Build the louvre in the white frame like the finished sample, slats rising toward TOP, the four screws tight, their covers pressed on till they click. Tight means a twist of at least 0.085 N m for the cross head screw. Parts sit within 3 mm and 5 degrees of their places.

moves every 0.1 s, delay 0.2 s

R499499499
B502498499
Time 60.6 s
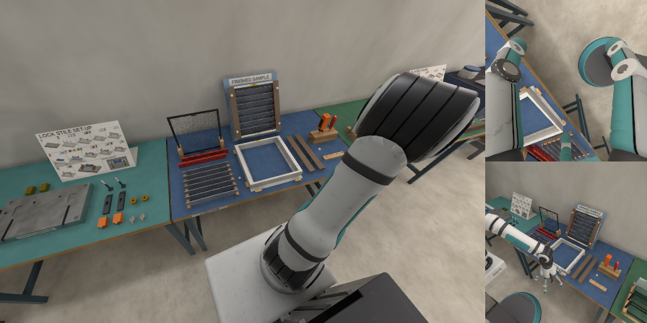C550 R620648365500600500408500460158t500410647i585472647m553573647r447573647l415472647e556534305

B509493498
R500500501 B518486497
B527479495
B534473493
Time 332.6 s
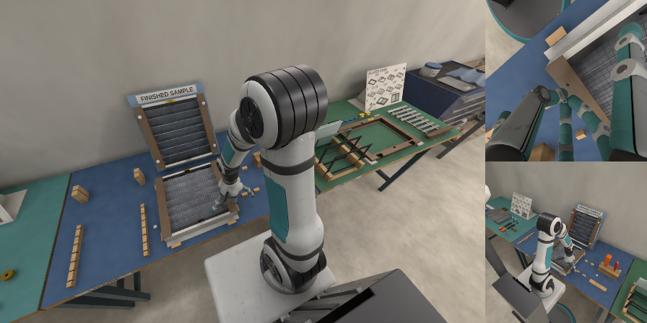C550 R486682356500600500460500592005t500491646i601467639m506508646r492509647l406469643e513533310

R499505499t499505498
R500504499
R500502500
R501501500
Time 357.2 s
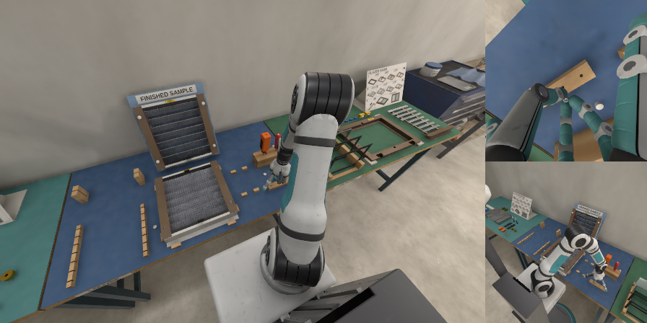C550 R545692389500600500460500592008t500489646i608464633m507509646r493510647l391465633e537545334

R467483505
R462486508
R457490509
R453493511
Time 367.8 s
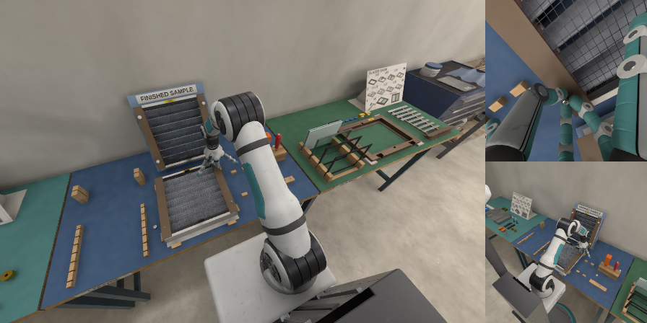C550 R462690411500600500460500592007t500489645i608464633m507509646r493510646l391465633e498560342

Rr501499499
hold
R501499500
Rt500499500i501500499m500501500r501500500l499500499
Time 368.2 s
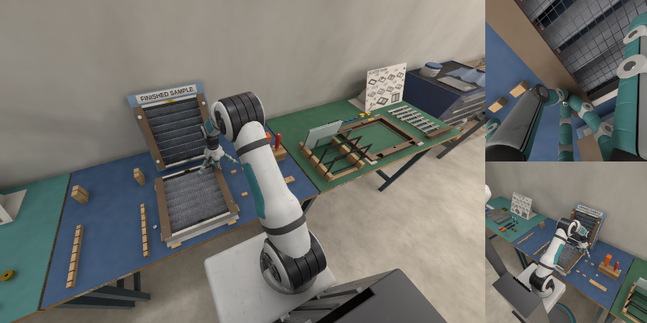C550 R462691411500600500460500592006t500490645i608464633m507508646r493509646l391465633e498560343

Rt500497501i503499497m501502501r499502501l497499497
Rt500496501i504499496m502503501r499503501l496499496
Ri504499496l496499496
hold
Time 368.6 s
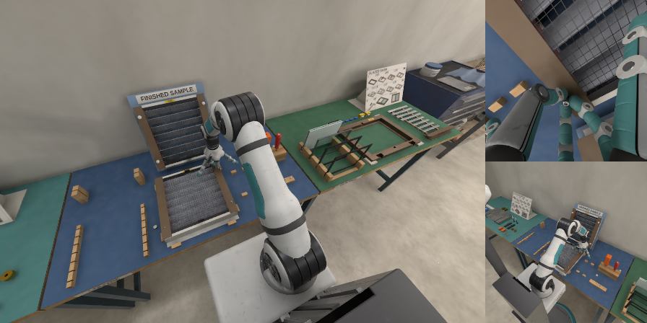C550 R462691411500600500460500592006t500489646i608465634m507509646r493509646l391465633e498561343

Ri502499498l498499498
hold
hold
R501498499i504499496l496499496
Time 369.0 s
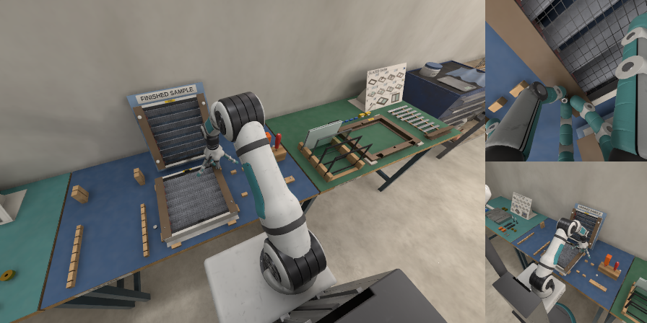C550 R462691411500600500460500592012t500486646i608465633m509511647r492511647l391465633e498561343

R501496499
hold
Ri502499498
hold
hold
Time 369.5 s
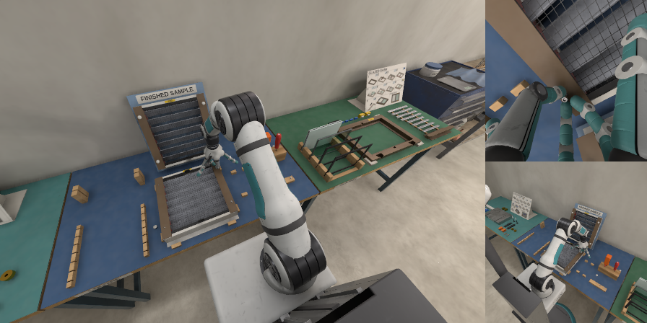C550 R462690411500600500460500592012t500486646i608465634m509511647r492511647l391465633e498560342

Rt500501500i505499495m499499500r500499500l496498496
Rt500502499i504499496m498499499r501498499l497499497
Rt500501500i505499495m499499500r501498500l496498496
Rm499499499r501499499l497499497
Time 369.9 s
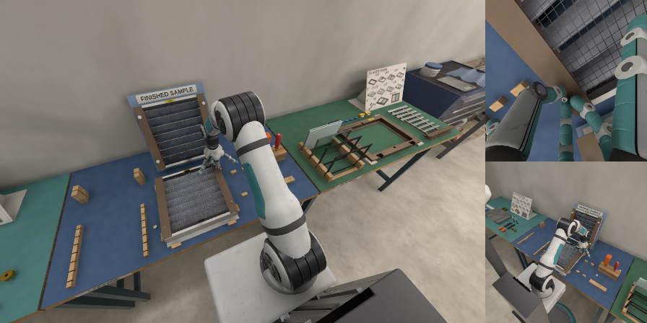C550 R462690411500600500460500592012t500486646i608465634m509511647r492511647l391465633e498560342

Rt500501499i503499497r501499499l498499498
Rt500501500i505498495m499499500r501499500l497499497
Ri505498496r501499500
Rt500501500i503499497m499499500l499500499
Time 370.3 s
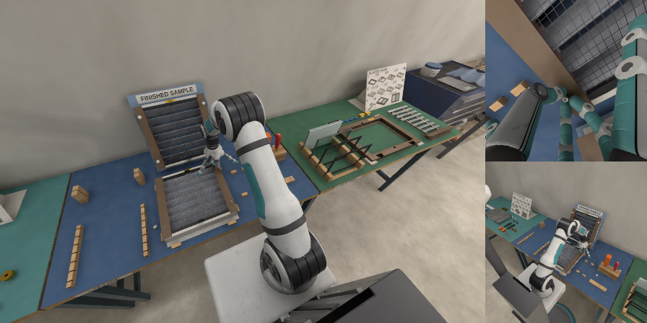C550 R462690411500600500460500592009t500487646i608465634m508510646r493510646l390464632e498560342

Ri501500499r501498499
Rt500502499i498501501l501500500
Ri496501503
Ri496501503r502499499
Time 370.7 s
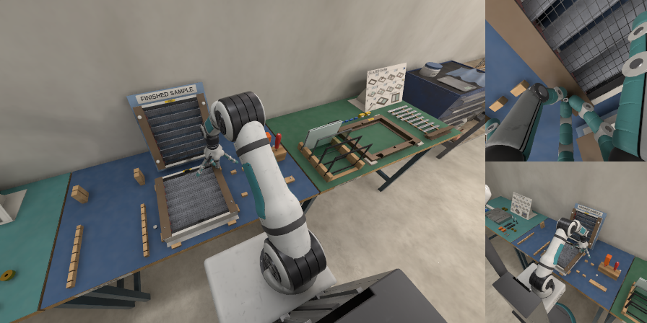C550 R462690411500600500460500592008t500488646i610464631m507510646r493510647l391465633e498560342

Rl498499498
hold
Rr501498499
hold
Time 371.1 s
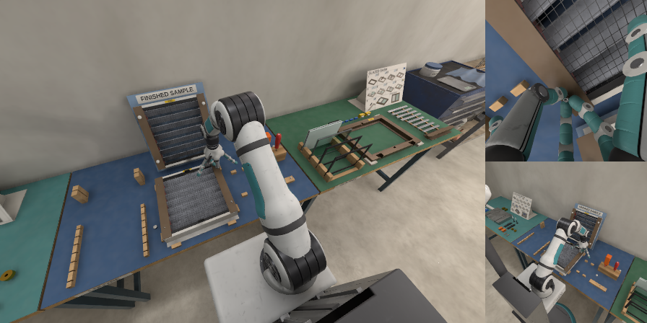C550 R462690411500600500460500592007t500489646i607465634m507509646r493510647l395466636e498560342

R501499501
R500499501
R500498500
R501497500
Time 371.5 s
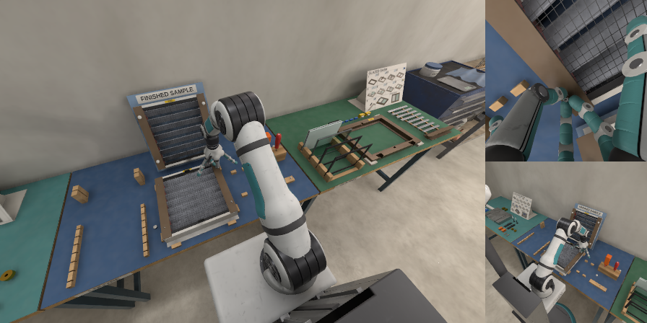C550 R462690411500600500460500592007t500489646i606465635m507509646r493509646l395466636e498560342

hold
hold
R501499499
hold
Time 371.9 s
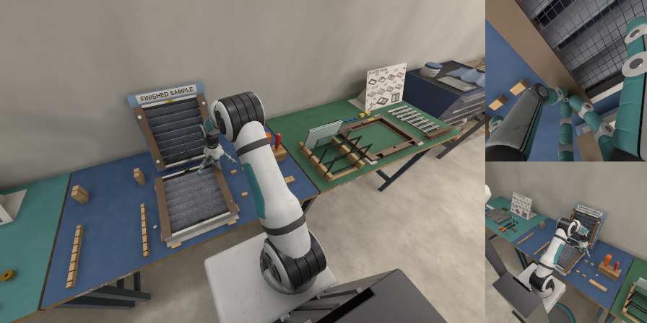C550 R462689411500600500460500592007t500489646i606465635m507509646r493509646l395466636e498560342

hold
R502499500
R503499500
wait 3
Rt500501500
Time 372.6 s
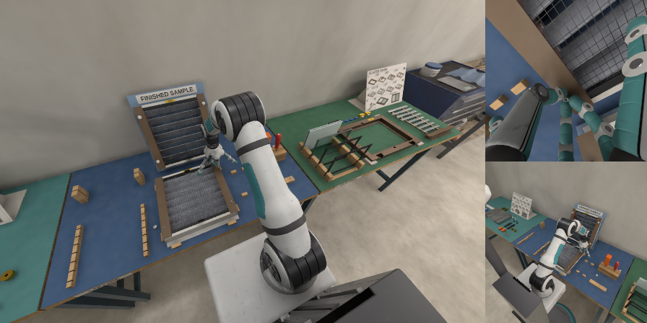C550 R462689411500600500460500592007t500489646i606465635m507509646r493509646l395466636e498560342

R501500499
hold
R501500499m499499499
R501500499r501498499
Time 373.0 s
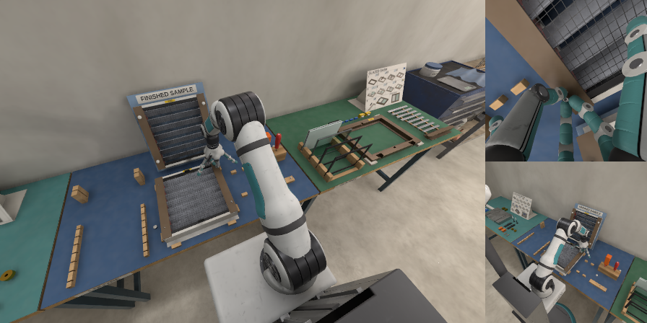C550 R462690411500600500460500592007t500489646i606465635m507509646r493509646l395466636e498560342

R502501499
hold
Rt500502499
hold
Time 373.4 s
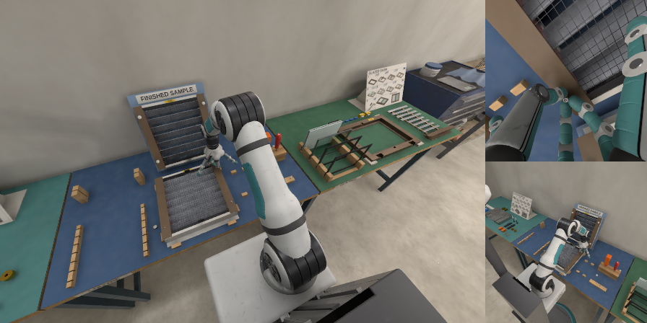C550 R462690411500600500460500592007t500489646i606465635m507509646r493509646l395466636e498560343

hold
R500500500
R500501500
R500502499
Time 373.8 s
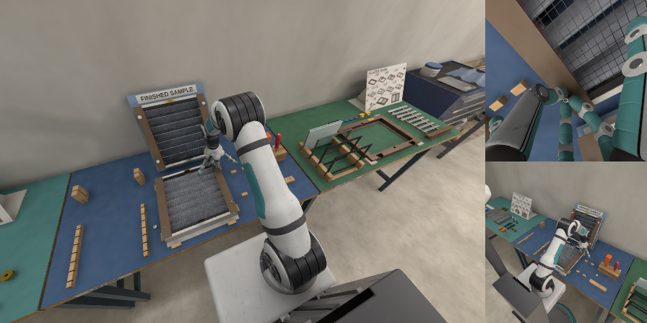C550 R462690411500600500460500592007t500489646i606465635m507509646r493509646l395466636e498560343

R500502499
hold
hold
hold
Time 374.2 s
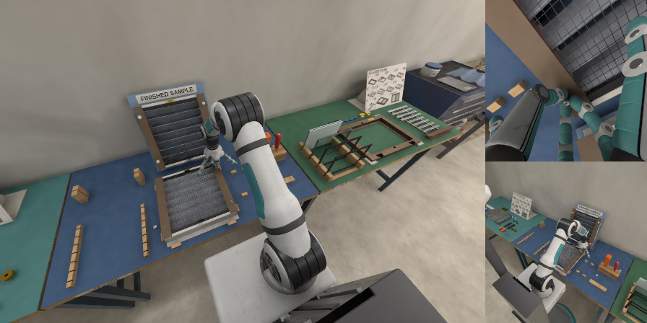C550 R462691411500600500460500592005t500490646i606465635m507509646r493508646l395466636e498561343

hold
R502500500
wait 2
R502500500
hold
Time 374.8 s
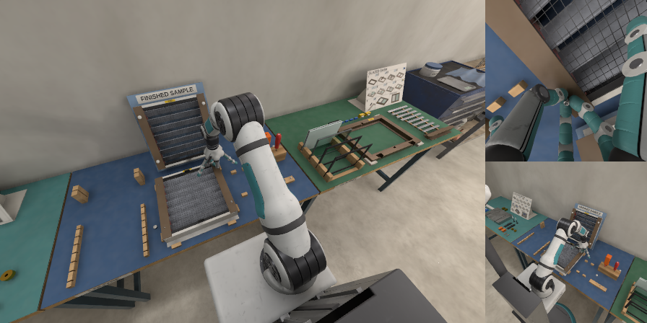C550 R462691411500600500460500592004t500490645i606465635m507509646r494507646l395466636e498561343

hold
hold
R502501499
hold
R502502500
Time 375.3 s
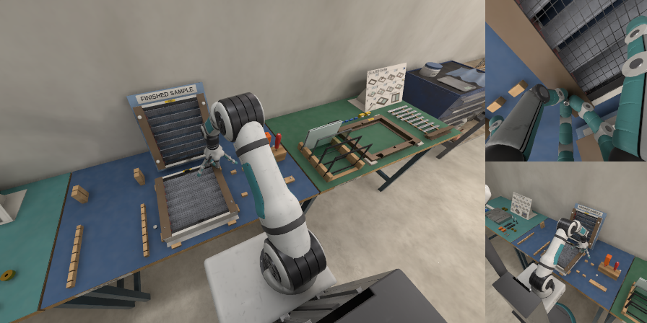C550 R462691411500600500460500592004t500490645i606465635m507508645r494507645l395466636e498561343

hold
hold
hold
hold
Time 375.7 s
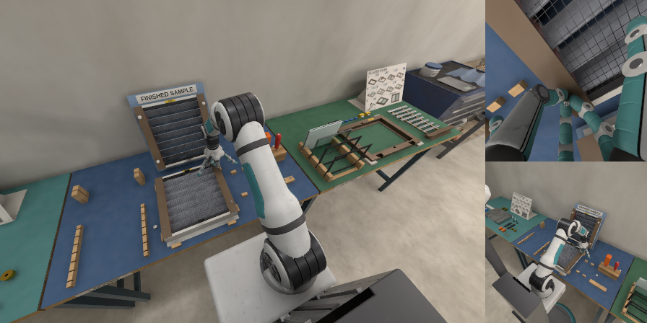C550 R462691412500600500460500592004t500491645i606465635m507508645r494507645l395466636e498561344

R503502500
hold
R503502500
hold
hold
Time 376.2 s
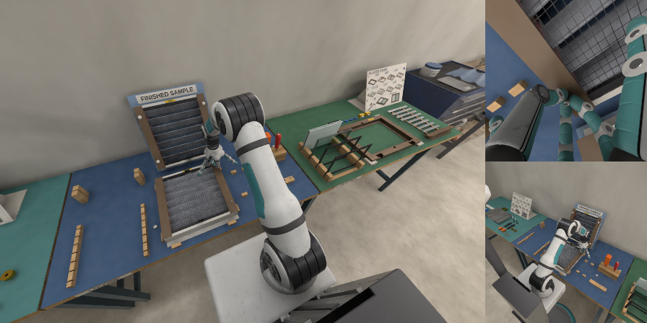C550 R462691412500600500460500592003t500491645i606465635m507508645r494507645l395466636e498561344

hold
Rl498500498
Rm500500501l499500500
Rm501501500
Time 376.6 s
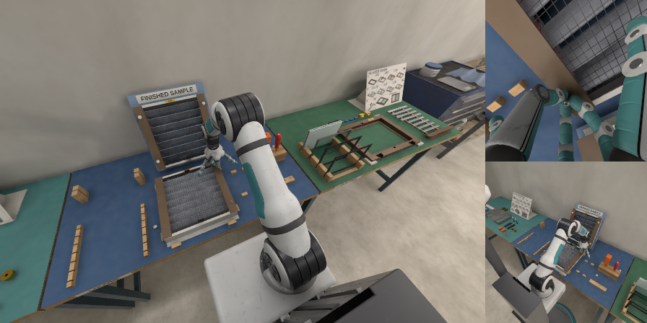C550 R462691412500600500460500592003t500491645i606465635m507508645r494507645l395466636e498561344

Rt500499500r499501500
Rt500498500
hold
Rm501502501r498501501
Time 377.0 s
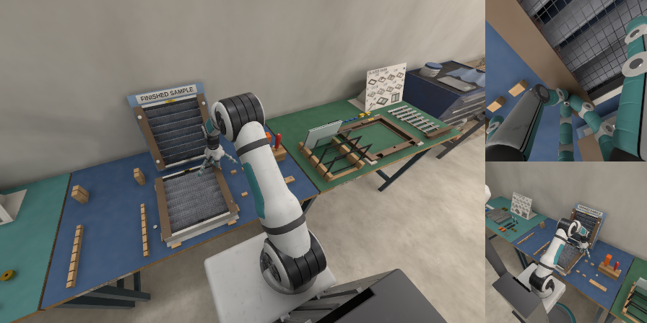C550 R463691412500600500460500592003t500491645i606465635m507508645r495507645l395466636e498561344

Rt500498501r498502501
hold
Rt500497501m502503501
Rr498502501
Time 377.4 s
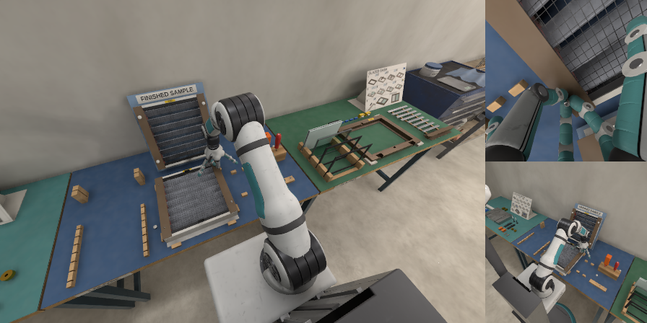C550 R463691412500600500460500592004t500490644i606465635m507508644r494507644l395466636e498561344

Rt500497502m502503502
Rr497502502
hold
Rt500497502m502503502r498502502
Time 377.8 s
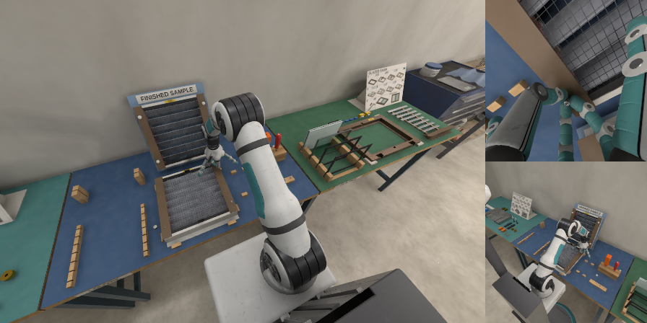C550 R463691412500600500460500592005t500490644i606465635m508509644r494508644l395466636e498561344

hold
Rt500496502
R501501499
R501500498
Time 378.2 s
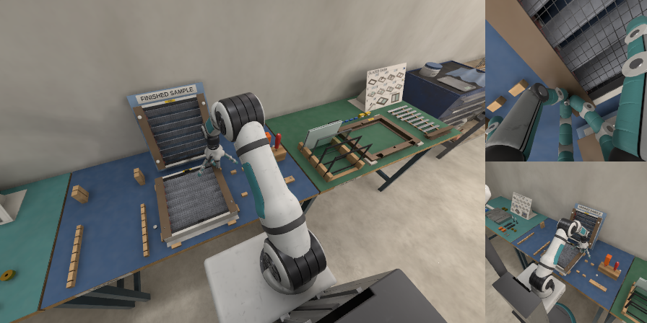C550 R463691412500600500460500592006t500490645i606465635m508509645r493508645l395466636e498561344

R500500498
R500500498
Rr499502501
hold
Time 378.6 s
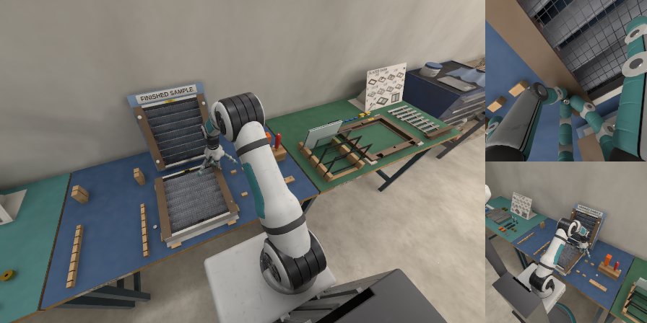C550 R462691411500600500460500592009t500488646i606465635m509510646r492509646l395466636e498561343

R501501498t500499501m501501501
hold
Rm501500501r500501501
R500500499r501501500
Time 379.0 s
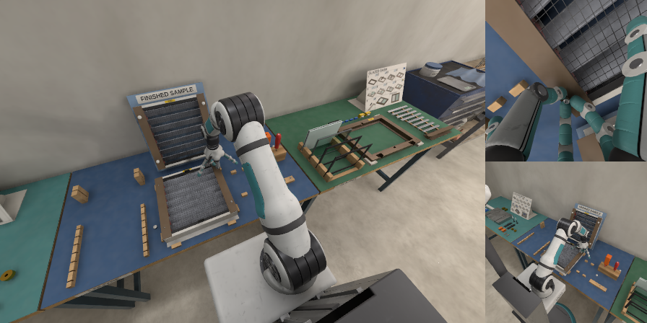C550 R462691411500600500460500592009t500488646i606465635m509511646r492509646l395466636e498561343

R500499499t500499500m501499500
R500498499
R500497499t500500499r501499500
R501496500i502499499m499500500r500499500l499499499
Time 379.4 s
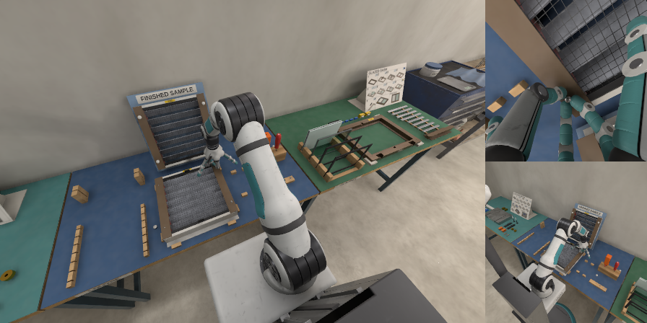C550 R462691411500600500460500592010t500487646i606465635m509510646r493510646l395466636e498561343

R502496500t500501500i502499498
Rr500500499
Ri501500499l499500499
hold
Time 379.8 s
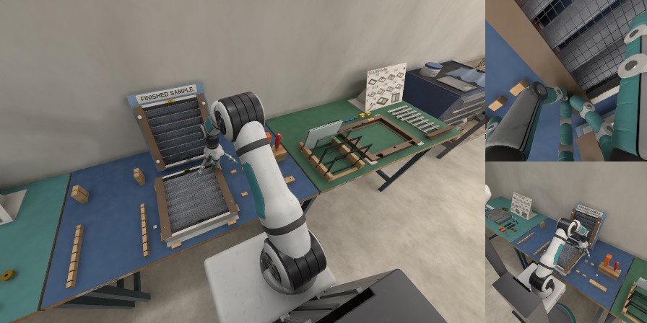C550 R462690411500600500460500592009t500487646i608464633m509510646r493509646l394465635e498560343

hold
R501496499t500498499m501501499r498502500l499500499
R501493499t500493500i505498495m503505500r496505501l498500499
R503489499t500492500i507498494m503506500r496506501l496499497
R507486499t500494501m503505501l496499496
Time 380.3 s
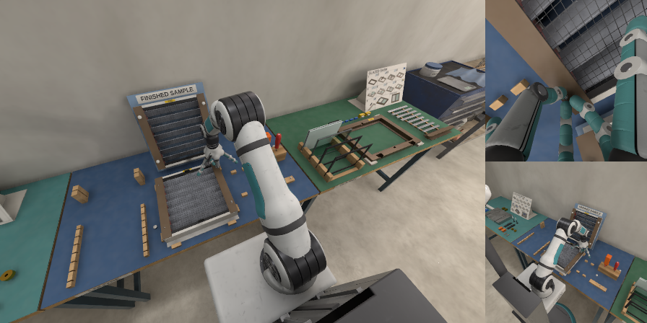C550 R462689411500600500460500592010t500487646i607465635m509510646r492510645l393465634e498560342

R515485498i506498494r498503501l497499497
R524486495i503499497l498499498
R534488492l496499496
R541491490i503499497m500501500
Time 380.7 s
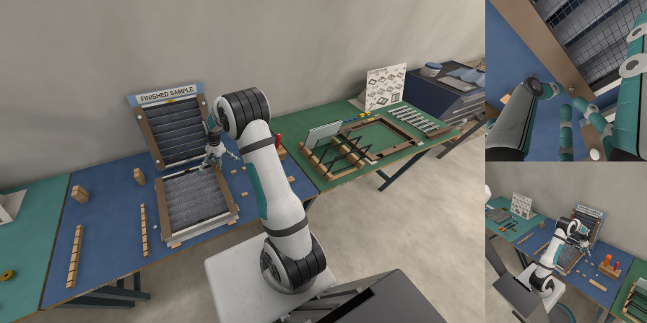C550 R466684410500600500460500592023t500480646i611464631m512515646r489516646l391465633e500557340

R547495489i503499497l497499497
R551499489
R554503488
R554505487l497499497
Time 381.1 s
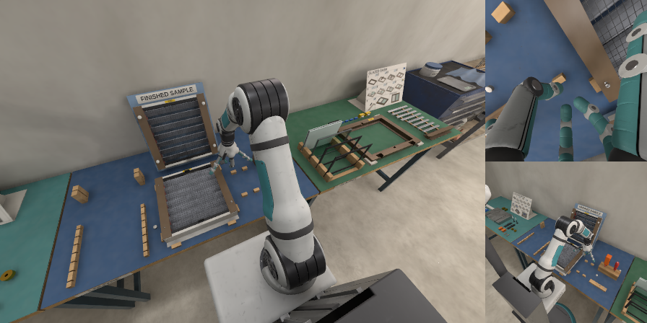C550 R484681406500600500460500592024t500480646i611464630m512516646r488516647l390464632e509549336

R555504488l497499497
R556504489
R555504489
R554505489
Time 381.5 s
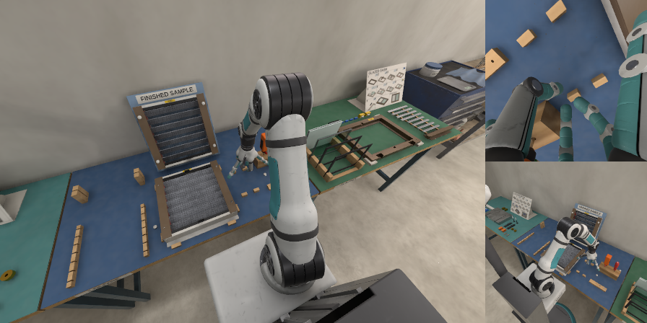C550 R507683402499600500460500592024t500480646i612464630m512516646r488516647l389464631e519545334

R554504489
R554503489
R554502488
R553503489
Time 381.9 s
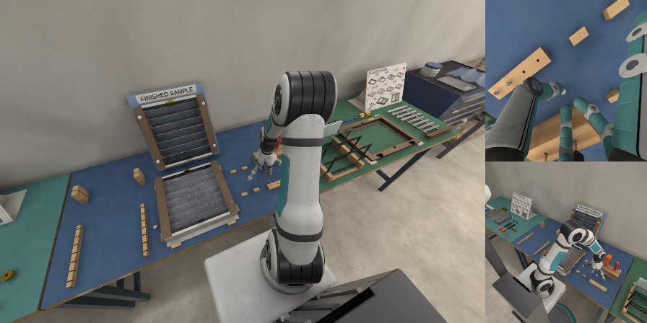C550 R530685397499600500460500592024t500480646i612464630m512516646r488516647l389464630e529543333

R546507491
R537512493
R525516496
R515518497
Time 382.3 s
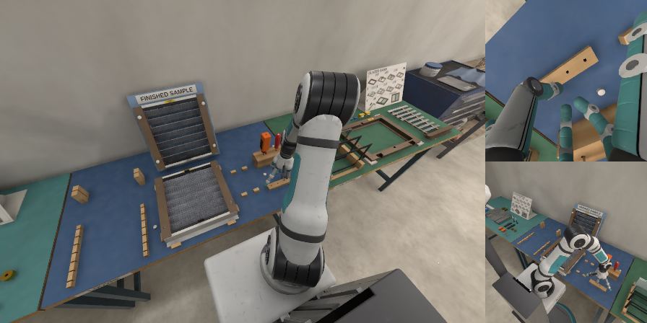C550 R551688393499600500460500592024t500480646i612464630m512516646r488516647l388464630e539543333

R507517499
R503515499
R501511499
R500508499
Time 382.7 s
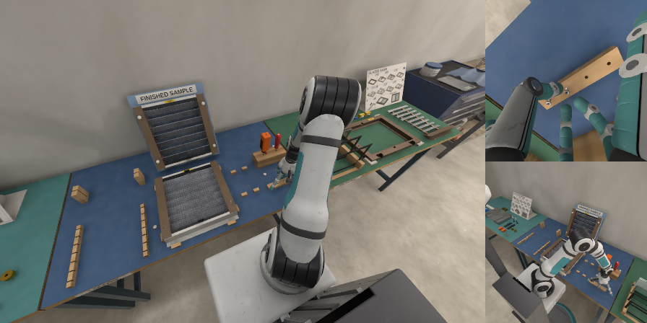C550 R557695393500600500460500592024t500480646i612464630m512516646r488516647l388464630e543548337

hold
R500501499
hold
hold
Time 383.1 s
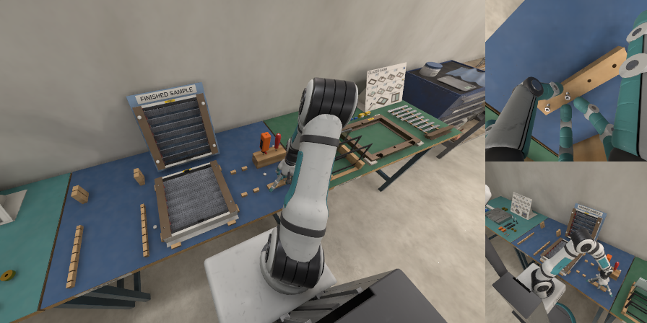C550 R557698393500600500460500592024t500480646i612464630m512516646r488516647l388464630e544550339

hold
hold
hold
R499499498
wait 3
R500501500t500503500i501500499m499498500r502497500l499500499
R500503500t500502499m499499499r501498499
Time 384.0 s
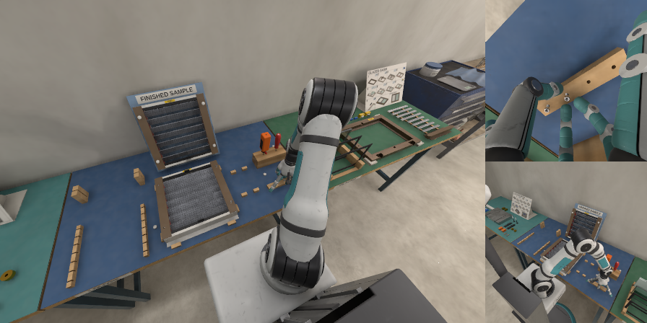C550 R557698392500600500460500592024t500480646i612464630m512516646r488516647l388464630e544550339

Rt500505497i499500500m497496498r503496497l501500500
R500500499t500502500i502499498m499499500r501499500l498499498
Rt500501500r501499500
Rt500503499i502500498m499498499r502497499l498499498
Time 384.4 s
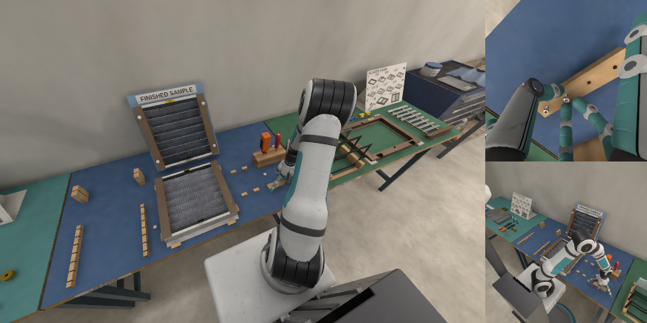C550 R556700393500600500460500592018t500483645i609464632m510514645r490513645l391465633e544551340

Rt500499501i503499497m500500501r500500501l497499497
Rt500502501m498497501r502498501
Ri503499497
Rt500504500m497496500r502497500
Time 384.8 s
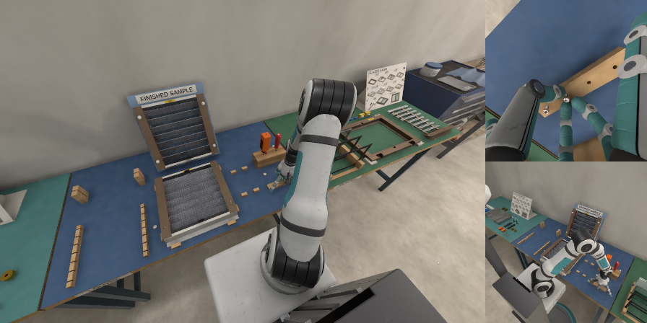C550 R556700393500600500460500592016t500484645i610464632m510514646r491512646l390464632e544551340

Rt500501500m499499499r501499499
Rt500502499i501500499m499498499r501498499l499500499
Rt500502500i502499498m499498500r501499500l498499498
Rt500501499m499498499r501499499l499500499
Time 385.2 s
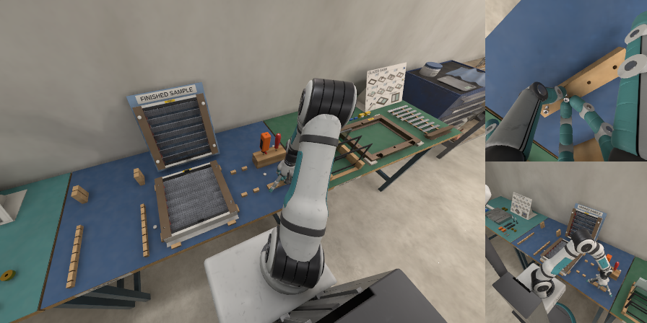C550 R556700393500600500460500592010t500487646i610464632m508511646r493510646l389464631e544551340

Ri501500499l499500499
Rt500501499i499500500m499499499r501499499l501500500
Rt500501500r501499500
Rl500500499
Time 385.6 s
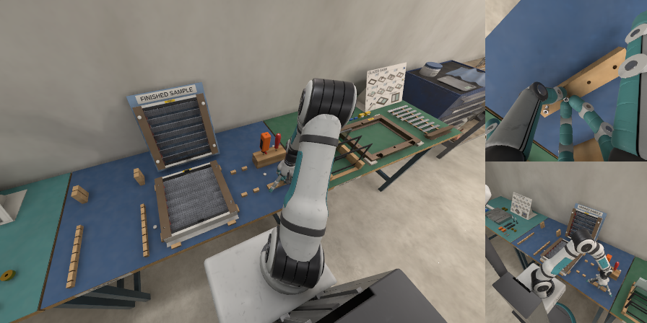C550 R556700393500600500460500592008t500488645i610464632m507509646r493509645l391465632e544551340

Ri502500498
hold
hold
Ri504499497l496499497
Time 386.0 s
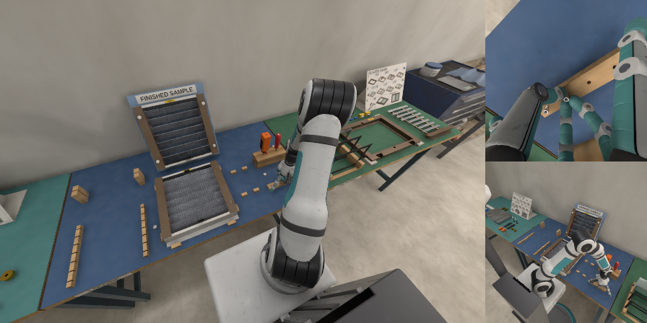C550 R556700393500600500460500592008t500488646i605466636m507509646r493509646l395466636e544551340

hold
hold
R500497499
R500494499
R500492499
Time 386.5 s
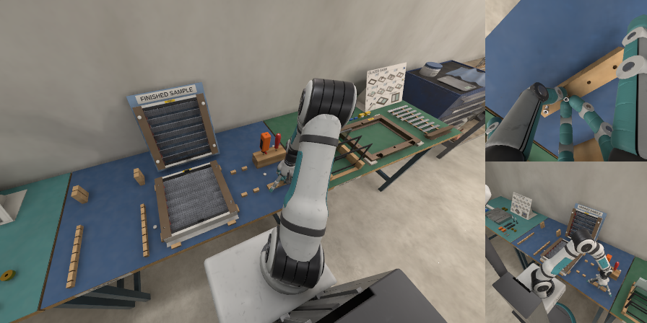C550 R556700393500600500460500592007t500488646i608465634m507509646r493509646l392465634e544551340

R500492499
hold
hold
R500499500
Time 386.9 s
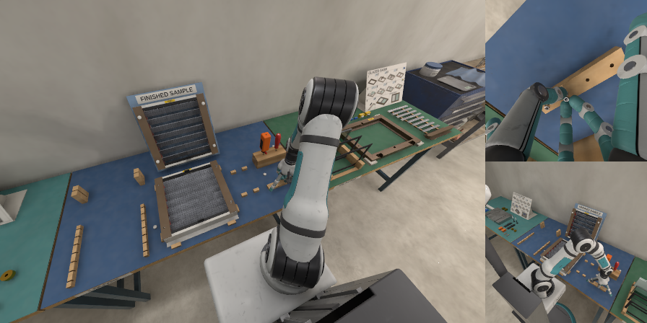C550 R556697393500600500460500592007t500488646i609465633m507509646r493509646l391465633e543549338

hold
R500498499
R500495498
R499492498
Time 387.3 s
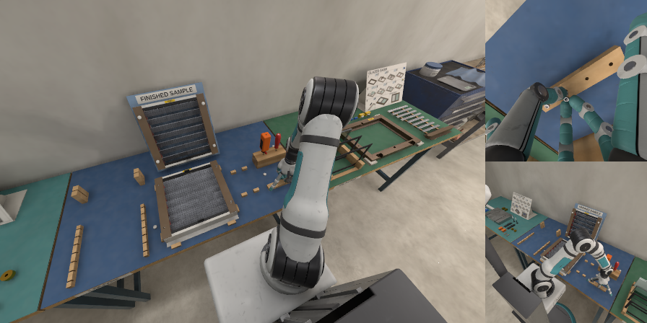C550 R556697393500600500460500592007t500488646i609465633m507509646r493509646l391465633e543549338

R497488498
R494484497
R487481494
R479481489
